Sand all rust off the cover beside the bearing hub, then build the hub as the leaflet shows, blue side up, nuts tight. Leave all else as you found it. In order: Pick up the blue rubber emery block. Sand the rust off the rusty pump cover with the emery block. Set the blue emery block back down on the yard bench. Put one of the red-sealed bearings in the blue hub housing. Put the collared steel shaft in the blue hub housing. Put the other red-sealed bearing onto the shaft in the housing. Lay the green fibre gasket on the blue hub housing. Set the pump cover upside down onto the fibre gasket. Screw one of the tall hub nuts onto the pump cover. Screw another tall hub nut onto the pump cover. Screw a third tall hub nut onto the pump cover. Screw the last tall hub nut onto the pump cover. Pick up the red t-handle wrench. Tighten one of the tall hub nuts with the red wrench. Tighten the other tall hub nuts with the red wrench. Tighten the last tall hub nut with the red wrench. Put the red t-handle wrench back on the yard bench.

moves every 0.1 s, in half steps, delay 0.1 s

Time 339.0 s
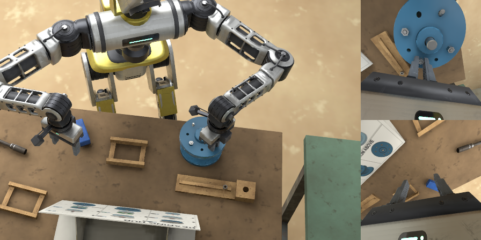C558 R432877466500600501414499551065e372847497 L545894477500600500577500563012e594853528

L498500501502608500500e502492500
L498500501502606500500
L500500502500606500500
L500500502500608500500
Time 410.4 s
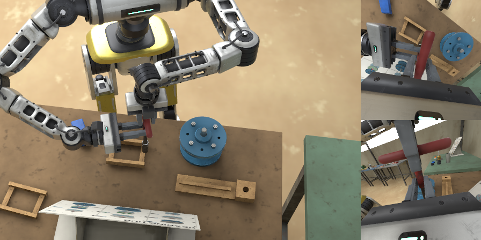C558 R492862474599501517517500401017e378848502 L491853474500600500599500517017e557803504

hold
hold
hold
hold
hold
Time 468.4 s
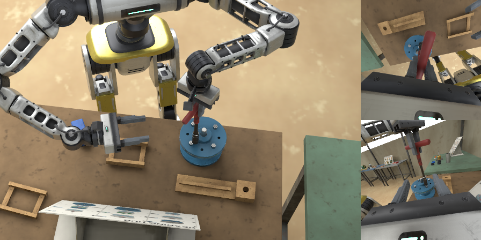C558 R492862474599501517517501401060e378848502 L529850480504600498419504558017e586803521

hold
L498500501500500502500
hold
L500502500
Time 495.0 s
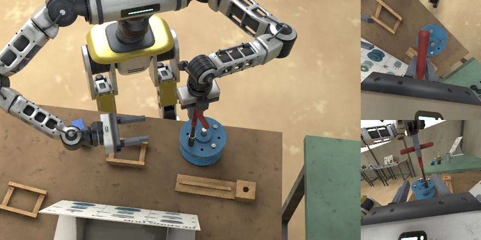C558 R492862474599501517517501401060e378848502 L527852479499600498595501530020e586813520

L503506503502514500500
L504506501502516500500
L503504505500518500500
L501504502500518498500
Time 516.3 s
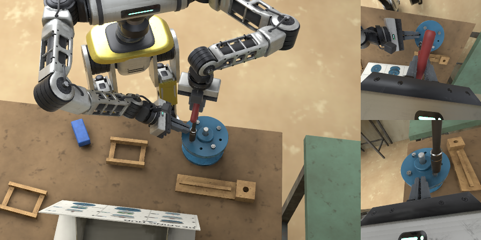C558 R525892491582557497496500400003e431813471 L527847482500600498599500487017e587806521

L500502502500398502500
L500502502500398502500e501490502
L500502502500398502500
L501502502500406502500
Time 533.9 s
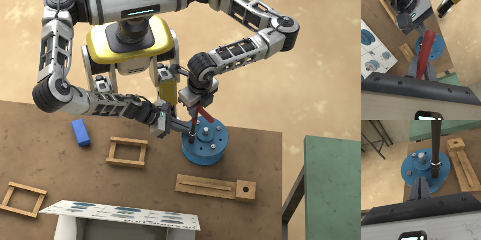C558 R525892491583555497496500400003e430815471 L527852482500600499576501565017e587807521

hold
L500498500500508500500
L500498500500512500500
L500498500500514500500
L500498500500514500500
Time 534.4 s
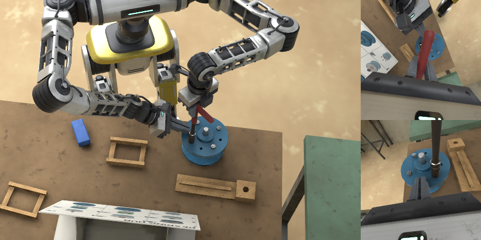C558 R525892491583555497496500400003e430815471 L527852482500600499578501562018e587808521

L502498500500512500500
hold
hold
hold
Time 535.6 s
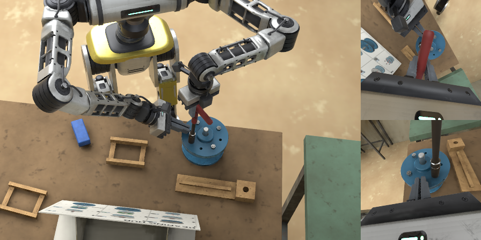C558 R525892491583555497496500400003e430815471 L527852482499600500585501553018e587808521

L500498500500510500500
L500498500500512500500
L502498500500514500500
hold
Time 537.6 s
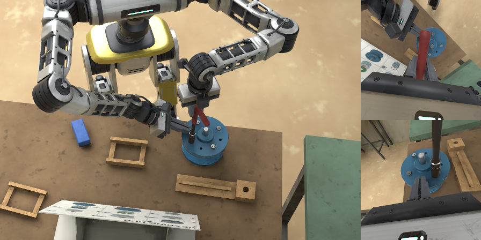C558 R525892491583555497496500400003e430815471 L527852482500600499595501533020e587809521

L500498498500492500500
L500498498500488500500e503492503
L500498498500486500500
L500498500500486500500
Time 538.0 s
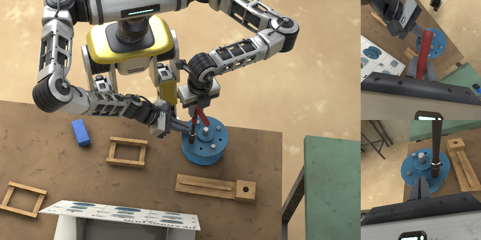C558 R525892491583555497496499400003e430814471 L527852481500600499591501542018e587808521

L500498500500486500500
hold
hold
L500500500
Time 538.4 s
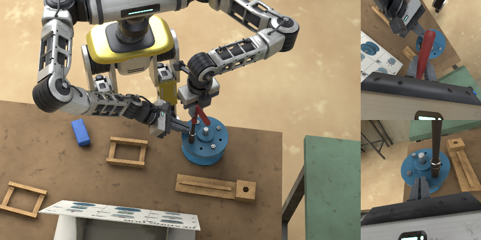C558 R525892491583555497496499400003e430814471 L527852481500600499588500547017e587808521

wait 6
L500498500
L498494500
L498490500
L502488499501500502500
L502488499
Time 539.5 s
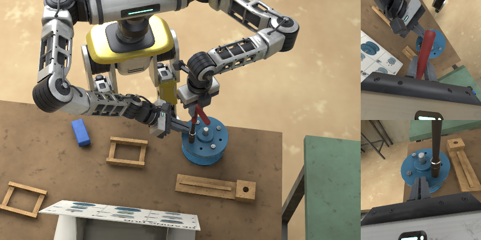C558 R525892491583555497496499400003e430814471 L527851481500600499588500547017e587807521

L500490500
L498492500
L500496498
hold
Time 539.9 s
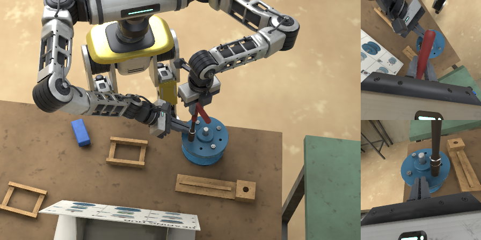C558 R525892491583555497496499400003e430814471 L527849481499600500588501547017e587807521

hold
L503496497500492498500
L509492496500482498500
L515490497498476500500
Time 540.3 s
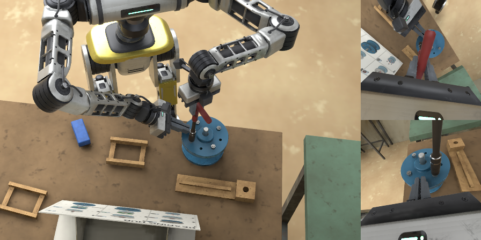C558 R525892491583555497496499400003e430814471 L527848481500600500586500551017e587806521

L521490497498470500500
L526490496500466500500
L528494496500464500500
L530496497500462500500
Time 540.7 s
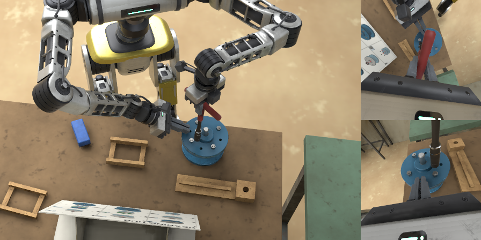C558 R525892491583555497496499400003e430814471 L533847480500600499570501572017e590806524

L528498496500462498500e513492515
L530498497500464500500
L527498498500464500500
L529498501500462500500
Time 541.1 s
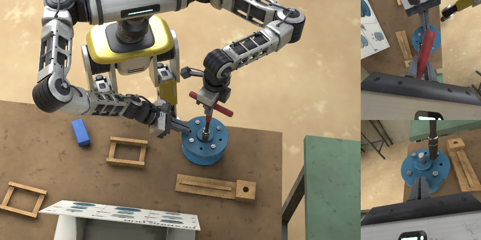C558 R525892491583555497496499400003e430815471 L539846480500600499548501588017e592805527

L526500502500462500500
L522500510500464500500
L518500519500464500500
L515498522500462500500
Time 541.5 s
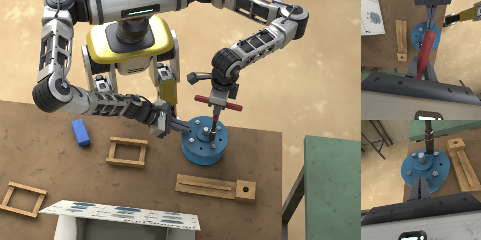C558 R525892491583555497496499400003e430815471 L543846481501600499525501597017e595805530

L515498522502462500500
L515498522502464500500
L514500526500464500500e516494527
L514502526500462500500
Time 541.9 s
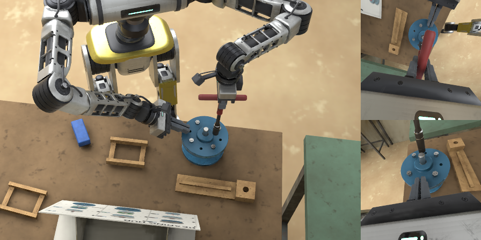C558 R525892491583555497496500400003e430815471 L547846487501600499497501600017e598805535

L513504524500464500500
L509506521500468500500
L508508516500472500500
L505508512500478500500
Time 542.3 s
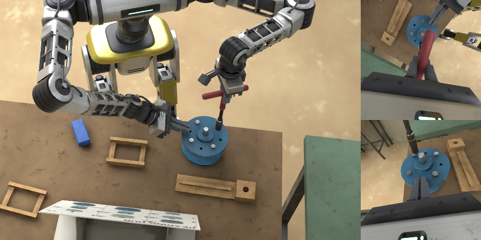C558 R525892491583555497496499400003e430814471 L549847492501600499472501596017e601805540

L501506504502486500500
L500504500
L500500502500498500500
hold
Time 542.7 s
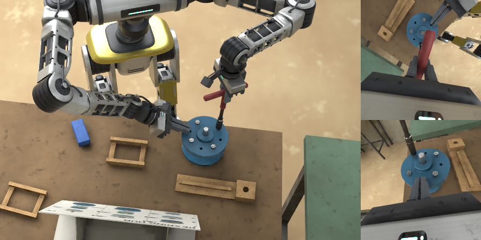C558 R525892491583555497496500400003e430815471 L550849493501600500463500593017e602806541

hold
L500500498
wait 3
L502502499
L504502499
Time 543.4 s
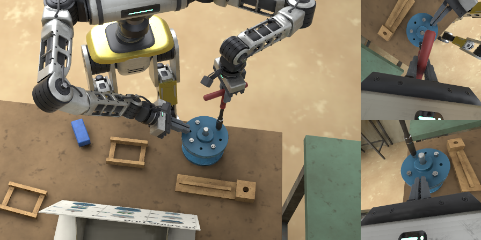C558 R525892491583555497496499400003e430815471 L550849493501600499463501593017e602806541

L504504501
L502504500
hold
hold
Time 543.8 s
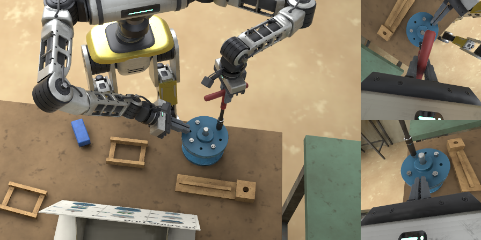C558 R525892491583555497496499400003e430814471 L550850493501600499463501593017e602806542

hold
L500500498
L500504498
L500506500500498500500
L500508500500494500500
L502508500500492502500
L502508500500490502500
L500506500500490500500
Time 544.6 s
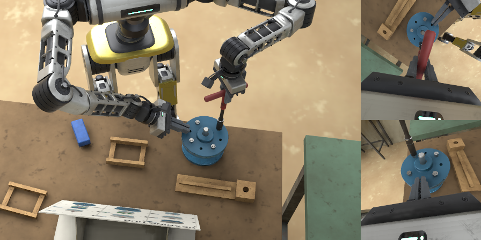C558 R525892492583555496496499400003e430815471 L550850493501600499460501592017e602806542

L501506496502490500500
L501506496502496500500
L500506500500504500500
L500506500500512500500
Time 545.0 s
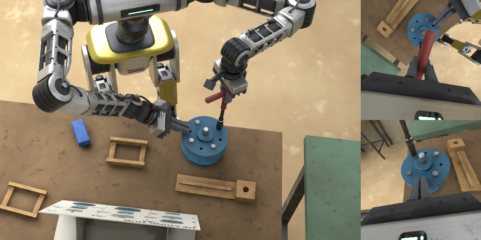C558 R525892492583555497496499400003e430815471 L550850493501600500455501589017e602806542

L500506500500514500500
L500506500500514500500
L500506500500514500500
L500506498502514500500
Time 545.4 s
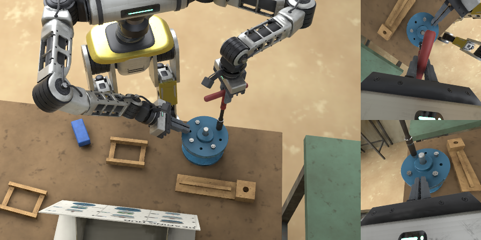C558 R525892492583555497496499400003e430815471 L550850493501600499464501593017e602807542

L502506499502512500500
hold
L502506500500498500500
L502506500500492500500
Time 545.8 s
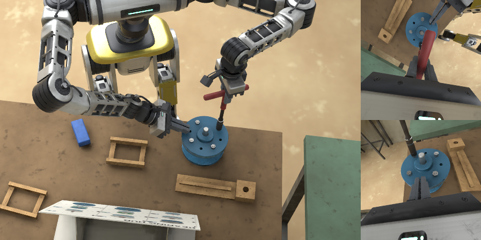C558 R525892492583555497496499400003e430815471 L550850493501600499470501595017e602807542

L502508500500488500500
L502506500500490500500
hold
hold
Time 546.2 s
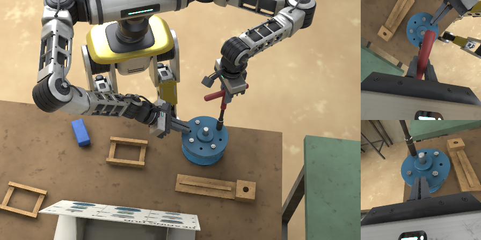C558 R525892492583555496496499400003e430815471 L550850493501600499464501593017e602807542

L500506500
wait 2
L500506498502498500500
L500506498502494500500
L500506502500490500500
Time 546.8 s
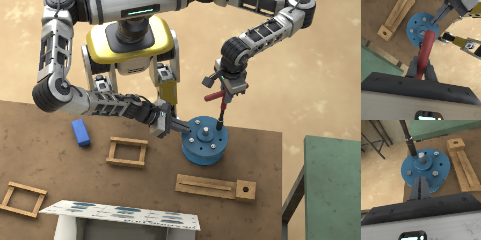C558 R525892492583555497496499400003e430815471 L550850493501600499462501593017e602807542

L500506502500490500500
L500506502500490500500
L500508500502490500500
L500506500502496500500
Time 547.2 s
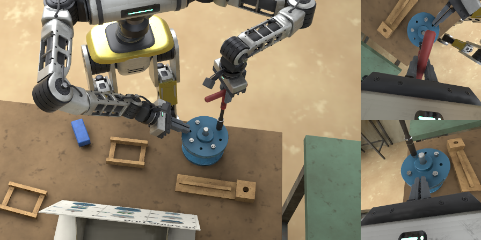C558 R525892492583555497496499400003e430815471 L550850493501600499456502590017e602807542

L500506500502506500500
L500506498502512500500
L500506500502514500500
L500506502500514500500
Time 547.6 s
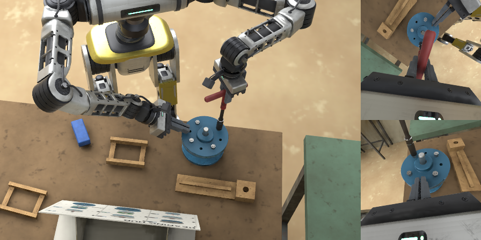C558 R525892492583555497496499400003e430815471 L550850493501600499461501592017e602807542

L500508502500514500500
L500506500502514500500
L502506500502512500500
hold
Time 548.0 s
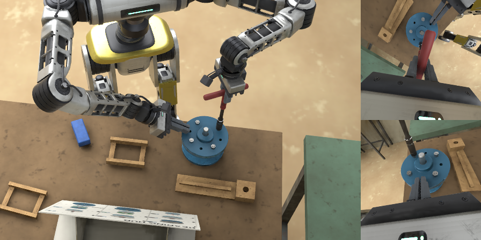C558 R525892492583555497496499400003e430815471 L550850493501600499469502595017e602807542

L502508500502498500500
L502508499502492500500
L502506500502488500500
L502506499502490500500
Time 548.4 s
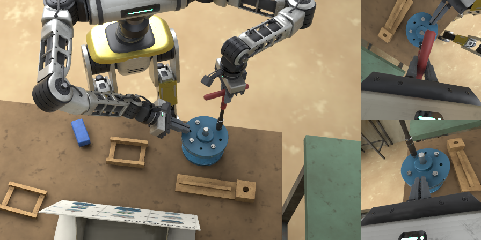C558 R525892492583555497496499400003e430815471 L550850493500600499465501594017e603807542

hold
L498508501500498498500
hold
hold
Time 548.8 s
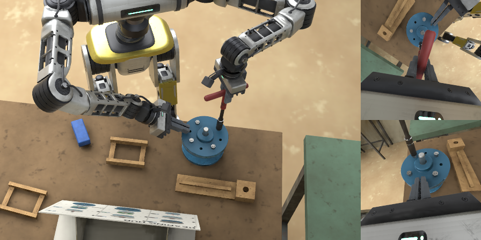C558 R525892492583555496496499400003e430815471 L550850494501600498463502593017e602807542

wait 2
L500506500502496500500
L500504500502492500500
L500504500502490500500
L502504500501490502500
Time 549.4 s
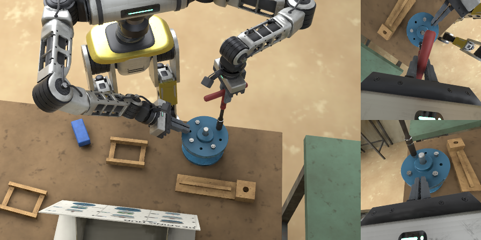C558 R525892492583555497496499400003e430815471 L550850493501600499461502592017e602807542

L502504499501492502500
L500500502500492500500
L498500501500500498500
L500502498502510500500
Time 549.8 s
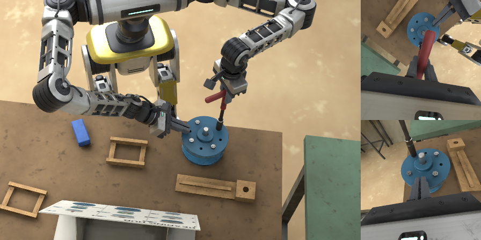C558 R525892491583555497496500400003e430814471 L550850494501600498454502589017e602807542

L500504500502514500500
L500504498502514500500
L500504502500514500500
L500504498502514500500
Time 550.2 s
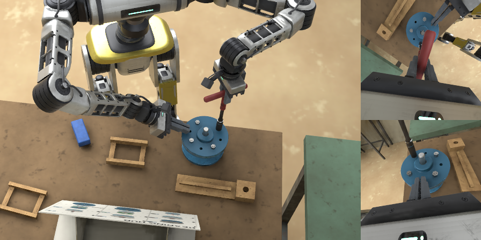C558 R525892491583555497496499400003e430814471 L550851494501600499462501593017e602808542

L500504498502512500500
L500504500502508500500
L500504502500500500500
L500504502500492500500
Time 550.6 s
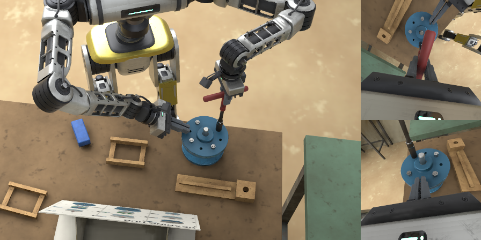C558 R525892491583555497496500400003e430814471 L550852493501600499470501595017e602809542

L500504500502488500500
L500506500502490500500
L502504499501494502500
hold
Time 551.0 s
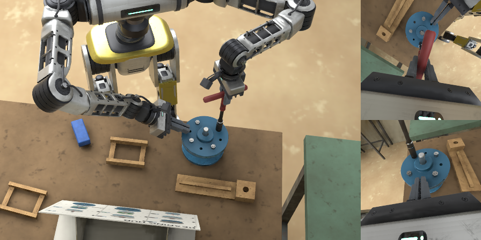C558 R525892491583555497496499400003e430814471 L550852494501600499464502593017e602809542

L502504500
hold
hold
hold
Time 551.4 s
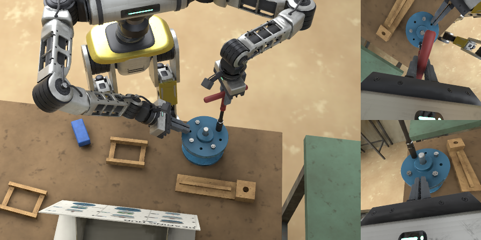C558 R525892491583555497496499400003e430815471 L550852494501600499463501593017e603809542

L500500498
hold
L500498500
hold
L502496500
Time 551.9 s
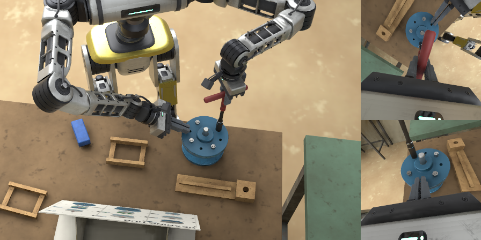C558 R525892491583555497496500400003e430815471 L550852494501600499463501593017e603809542

hold
hold
hold
L498500500502504499500
L498500500502510499500
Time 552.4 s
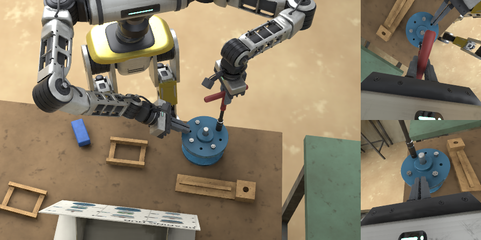C558 R525892491583555497496500400003e430814471 L550852494500600499464501593017e603809542

L498500500502512499500
L502500500502510500500
L502500500502506500500
hold
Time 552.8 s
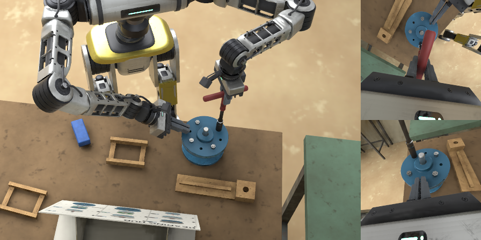C558 R525892491583555497496500400003e430814471 L550852493501600499471501596017e603809542

hold
L502498500502506500500
L502500500502510500500
L498500500502512499500
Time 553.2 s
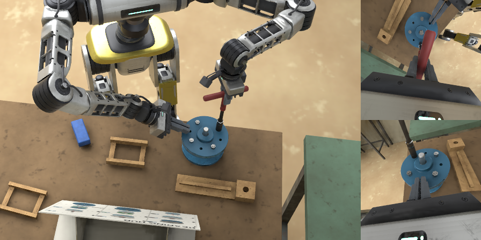C558 R525892491583555497496500400003e430814471 L550852493501600499473501596017e603809542

L498500500502512499500
L500500500
hold
hold
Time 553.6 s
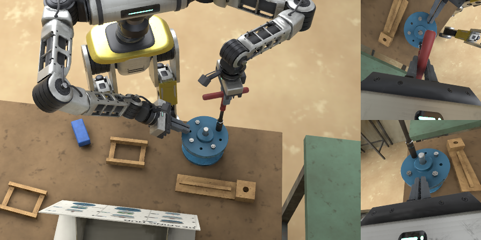C558 R525892491583555497496499400003e430814471 L550852493501600499479501598017e602809542

L502500500502506500500
L502500500502512500500
L501498502500514500500
L501498502500512500500
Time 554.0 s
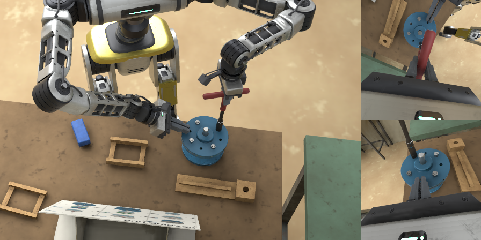C558 R525892491583555497496500400003e430814471 L550852493500600499485501599017e603809542

L502498500502508500500
hold
hold
hold
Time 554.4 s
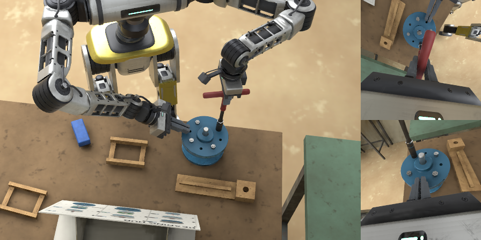C558 R525892491583555497496500400003e430814471 L550852493500600499488501599017e603809542

L498498500502506499500
L498498500502510499500
L498498500502514499500
L501498502500514500500
hold
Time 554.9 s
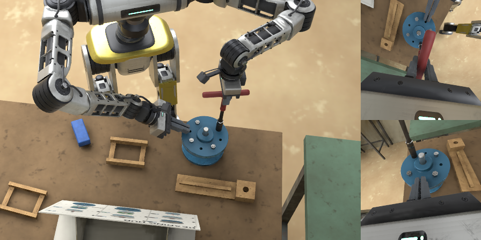C558 R525892491583555497496500400003e430814471 L550852493501600499493501600017e602809541

hold
hold
L500498500502506500500
L500498498502510500500
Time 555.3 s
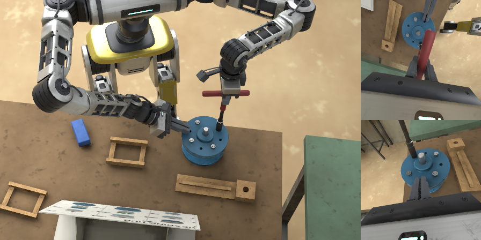C558 R525892491583555497496500400003e430814471 L550852493501600499497501600017e603810542

L500498498502514500500
L500498498502512500500
L500498502500508500500
hold
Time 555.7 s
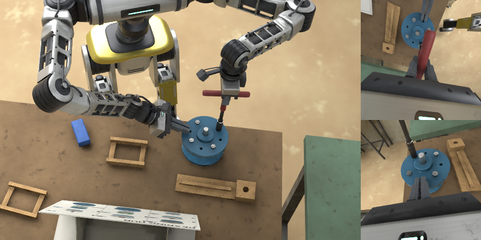C558 R525892491583555497496499400003e430814471 L550852493500600500504500600017e602810542

hold
hold
L500498498502508500500
L500498498502512500500
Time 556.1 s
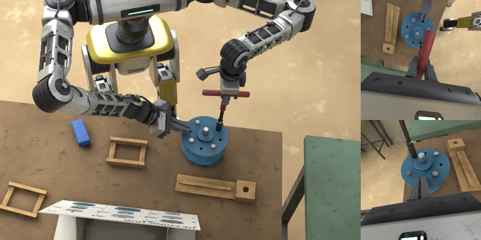C558 R525892491583555497496500400003e430814471 L550852493501600499505501600017e602810542

L500498500500516500500
L502498500500516500500
hold
hold
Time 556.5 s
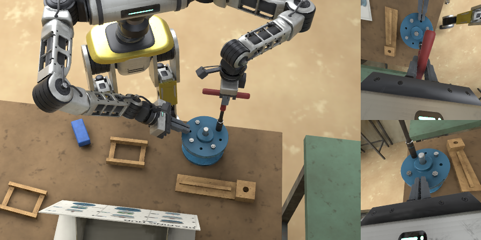C558 R525892491583555497496499400003e430815471 L550852493500600499514500599017e602810542

hold
L498500500500506498500
L498500500500510498500
L502498500500514500500
L502498500500514500500
